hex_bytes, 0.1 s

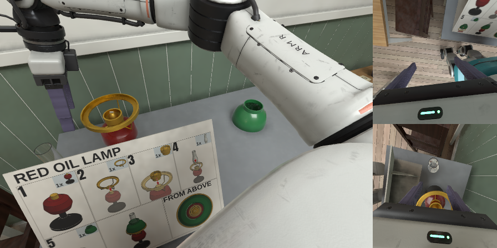R -296 292 325, -18 98 -9, -43 0 90, 79. L -330 219 -153, 0 100 0, 80 0 60, 128. Base. Head -37 45. Camera 1352, 0 71 71, 100 0 0

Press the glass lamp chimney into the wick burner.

8CA7D78A07FF8777E7611800800800800800800000800800800800800
